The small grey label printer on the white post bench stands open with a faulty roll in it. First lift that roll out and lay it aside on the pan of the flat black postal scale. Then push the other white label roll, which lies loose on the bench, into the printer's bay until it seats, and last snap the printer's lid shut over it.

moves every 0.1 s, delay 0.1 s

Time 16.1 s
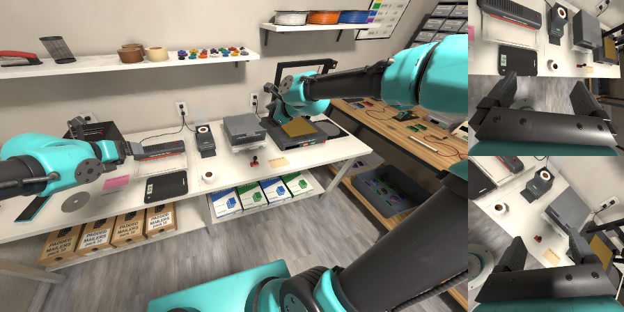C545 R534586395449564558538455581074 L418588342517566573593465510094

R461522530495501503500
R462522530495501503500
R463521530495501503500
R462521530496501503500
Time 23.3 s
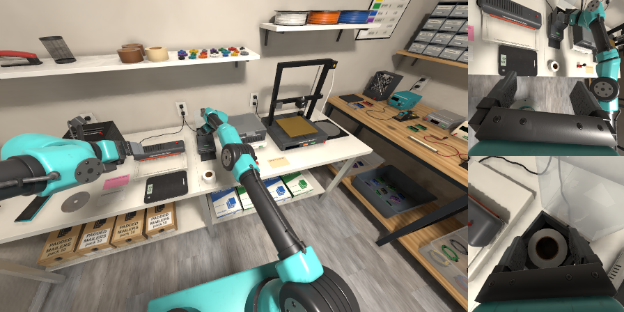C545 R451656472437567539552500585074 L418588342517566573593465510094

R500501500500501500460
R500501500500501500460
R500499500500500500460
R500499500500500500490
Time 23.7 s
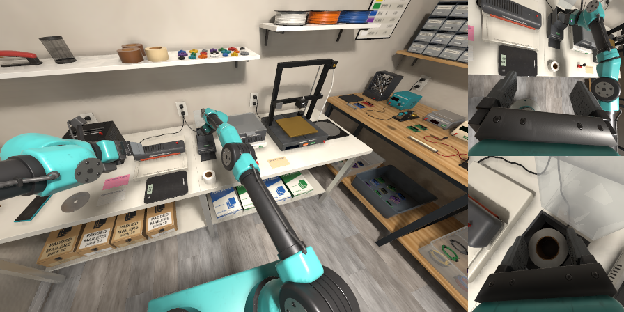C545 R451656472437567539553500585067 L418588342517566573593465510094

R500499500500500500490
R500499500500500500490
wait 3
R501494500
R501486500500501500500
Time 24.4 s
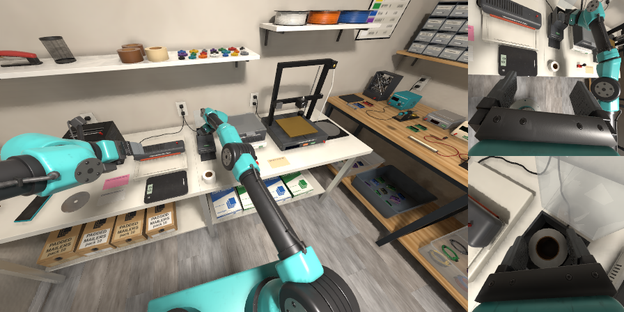C545 R451656472437567539553500585067 L418588342517566573593465510094

R501476499500502500500
R500470497500502500500
R501467494
R502472491500499500500
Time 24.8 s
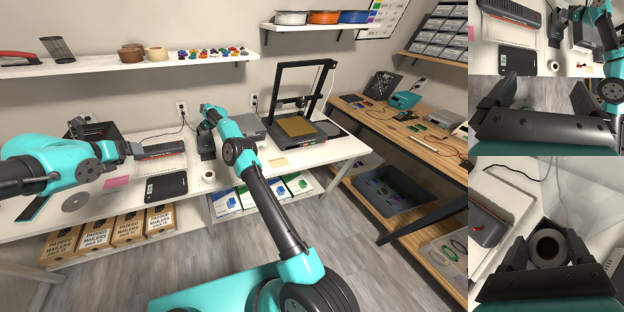C545 R451647471438567541555500584067 L418588342517566573593465510094

R503480490500498500500
R502489491500498500500
R501495495
hold
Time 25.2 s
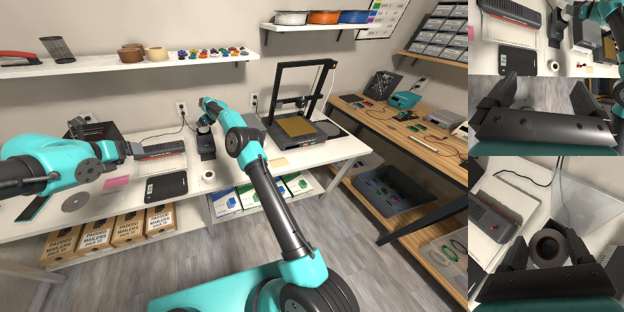C545 R452638468437567540553500585067 L418588342517566573593465510094

hold
hold
R497499491500498500500
R494498480500497500500
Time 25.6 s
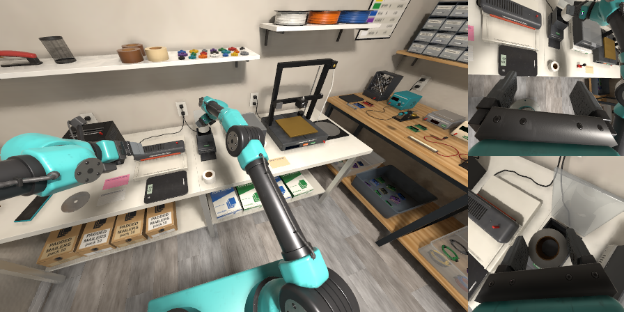C545 R452637467437567539553500585067 L418588342517566573593465510094

R489497468
R485498459499498500500
R483499453
R482501451
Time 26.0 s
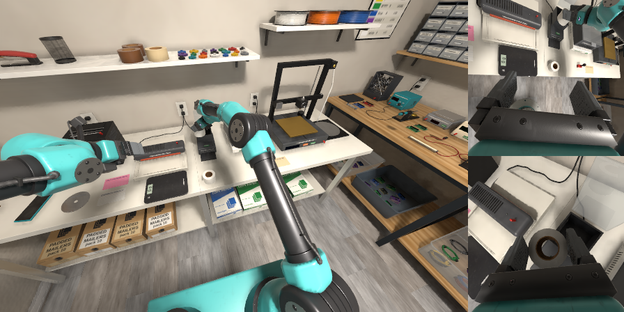C545 R446637452435567537550500587067 L418588342517566573593465510094

R479502451
R479504452
R478504452
R478504452
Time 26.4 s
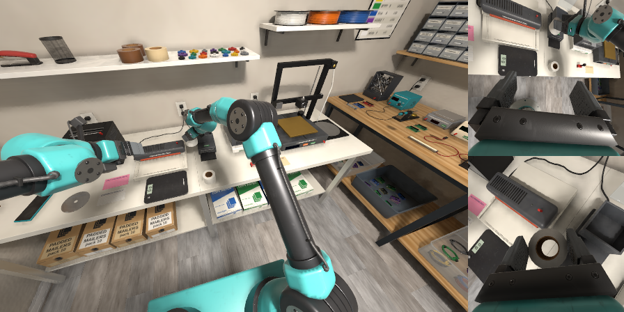C545 R437638430435567537550500587067 L418588342517566573593465510094

R478506452500499499500
R479507452
R478509452500498500500
R479512453
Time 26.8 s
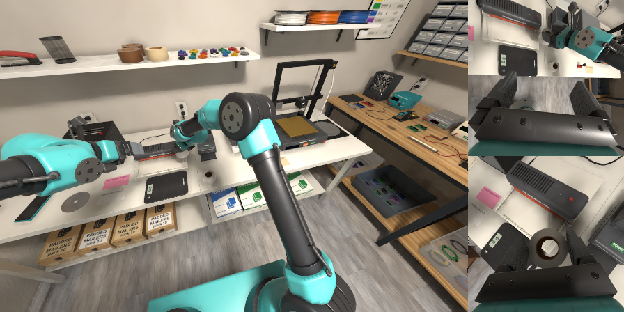C545 R427641409435567536548500587067 L418588342517566573593465510094

R480517455500498500500
R480522456
R482528459499499500500
R483532462
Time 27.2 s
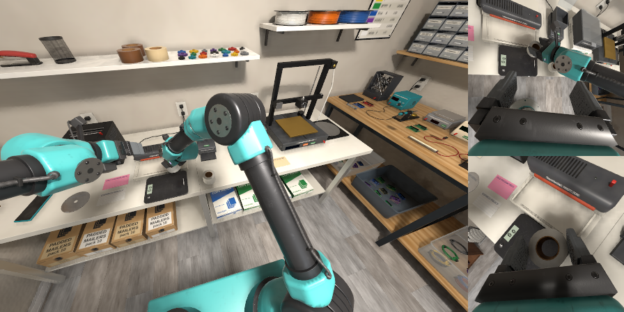C545 R418649389434567535547500588067 L418588342517566573593465510094

R489533474
R494531485
R498524494500501500500
R499517498
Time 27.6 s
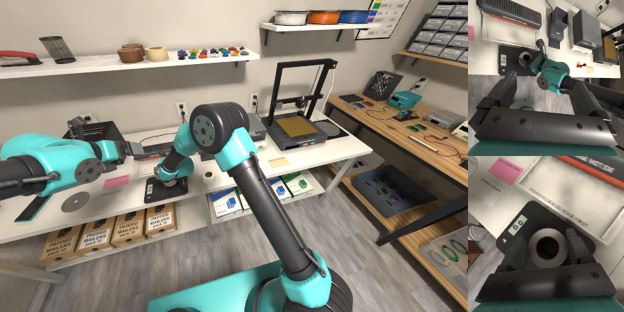C545 R414663380434567534546501589067 L418588342517566573593465510094

R500508500
hold
hold
R500502500500500500521
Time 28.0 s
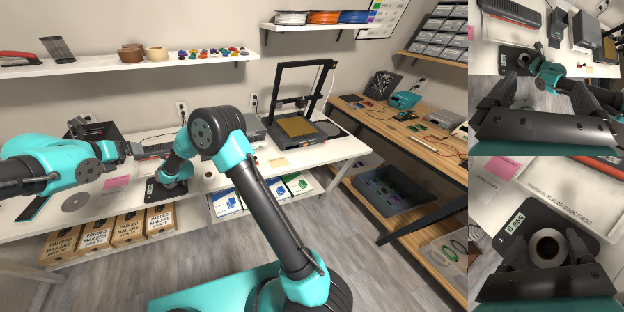C545 R414665379434567535547500588067 L418588342517566573593465510094

hold
R500502500
hold
hold
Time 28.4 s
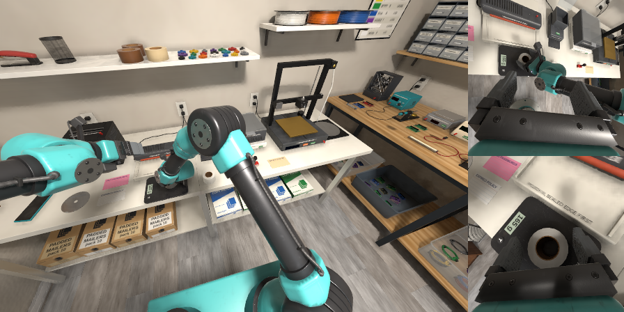C545 R414666379434567535547500588088 L418588342517566573593465510094

hold
hold
hold
R500490500500499500500
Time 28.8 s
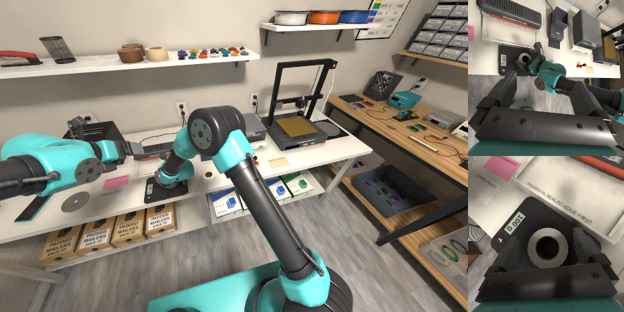C545 R414666379434567535547500588088 L418588342517566573593465510094

R501480500
R509473501500499500500
R519471504500500500500
R534478507500503500500
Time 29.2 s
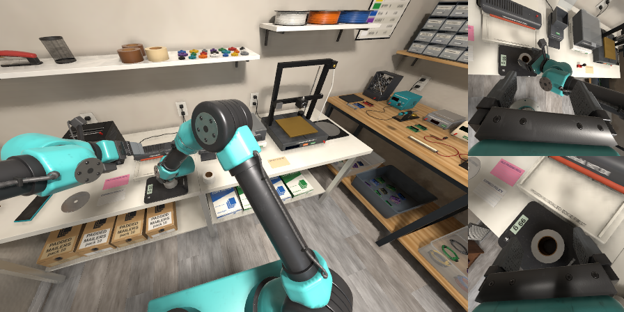C545 R417657380434567534546500589088 L418588342517566573593465510094

R545489508500505500500
R552497510500507500500
R554502510500508500500
R555505510500509499500
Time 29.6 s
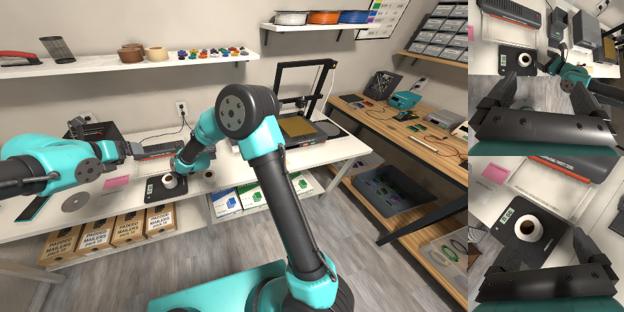C545 R437653384437567540553500585088 L418588342517566573593465510094

R555507511500510499500
R551508510500510500500
R547509509500509500500
R535507507500507500500
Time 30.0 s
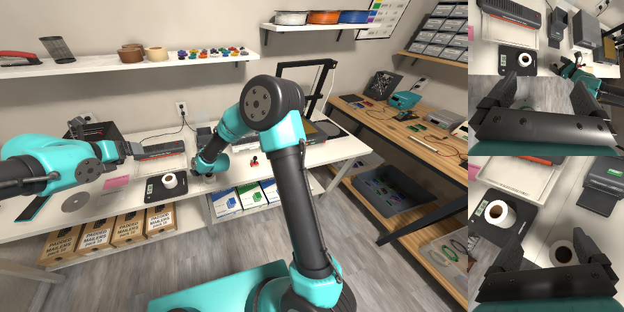C545 R460655388443567548565500576088 L418588342517566573593465510094

R523505505500505500500
R510502502
hold
R500500500
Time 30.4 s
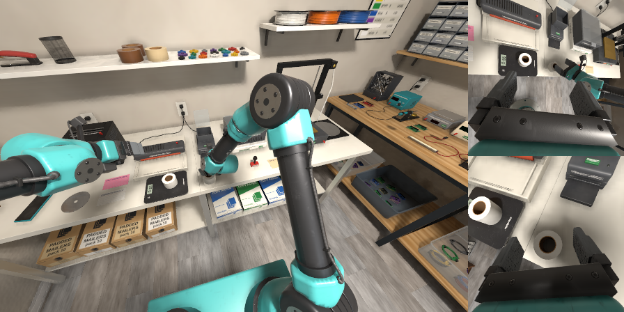C545 R469657389446567551569500572088 L418588342517566573593465510094

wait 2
R497507501500501500494
R494515503
R493522503
R495525502
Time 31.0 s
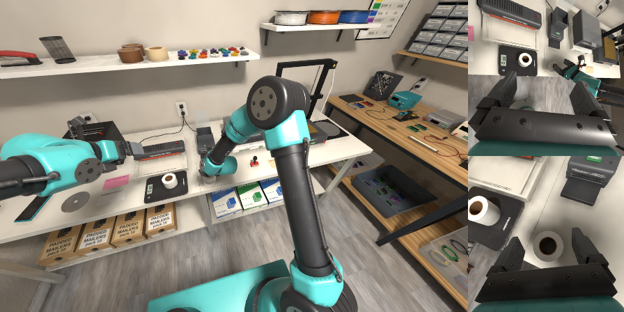C545 R467660390447567552570500572082 L418588342517566573593465510094

R497521501
R499514500
R500507499
R500503500
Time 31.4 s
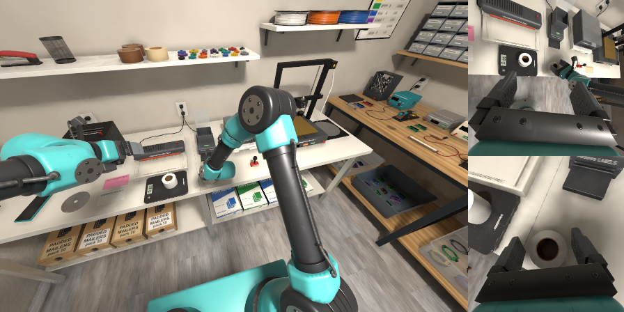C545 R466669391447567552570500572082 L418588342517566573593465510094

hold
R500500500
R500500500500500500460
R500500500500500500460
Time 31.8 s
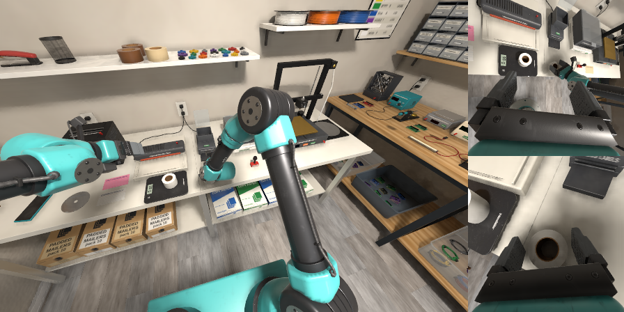C545 R466670390446567552570500572082 L418588342517566573593465510094

R500500500500500500460
R500500500500500500460
R500500500500500500490
R500500500500500500490
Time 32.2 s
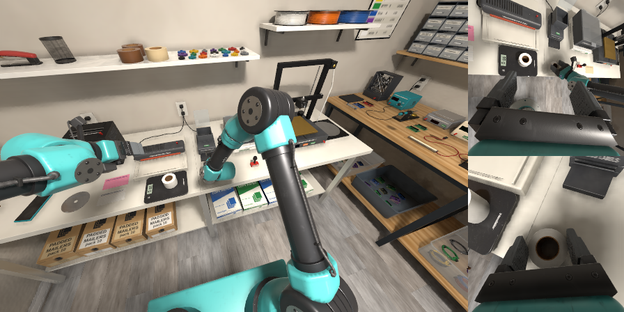C545 R466670390447567552570500572067 L418588342517566573593465510094

R500500500500500500490
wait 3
R500498500
R500491500500499500500
R500482501
R499471507500498500500
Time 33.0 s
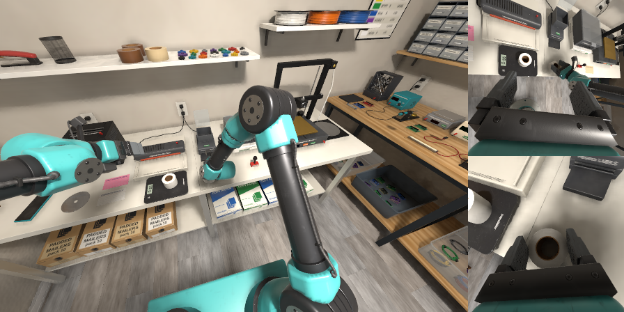C545 R466667390446567551569500572067 L418588342517566573593465510094

R497463516500498500500
R497461526500498500500
R496463534500497500500
R495469541500497500500
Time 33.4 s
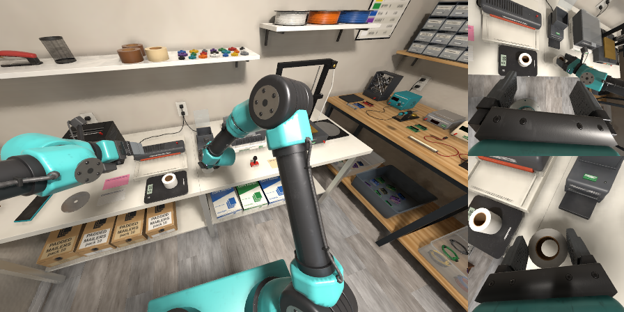C545 R465652399445567550567500574067 L418588342517566573593465510094

R495473544500497500500
R495480546500498500500
R494484548500498500500
R493489549500496500500
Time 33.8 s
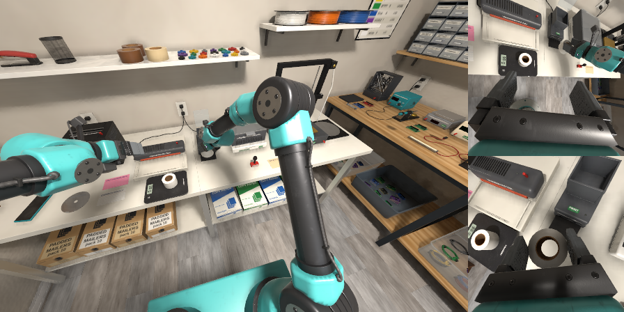C545 R463642419443567547564500577067 L418588342517566573593465510094

R494492549501496501500
R494494550501495501500
R494494550500494500500
R494495549500494500500
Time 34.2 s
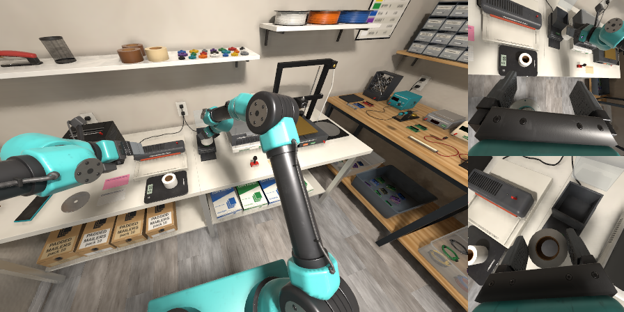C545 R460638440440567543558500581067 L418588342517566573593465510094

R494497549501495500500
R495500546501497501500
R495501541500498501500
R497501531
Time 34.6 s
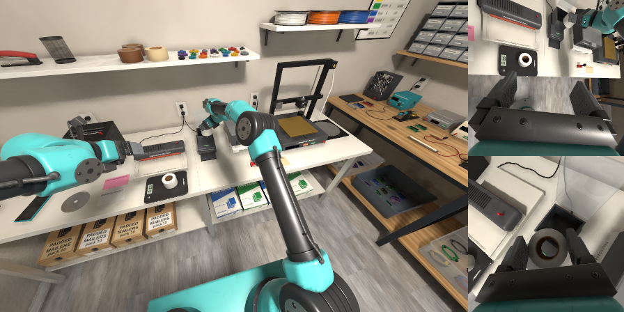C545 R458638461437567539552500585067 L418588342517566573593465510094

R497501519501501500500
R499499510
hold
hold
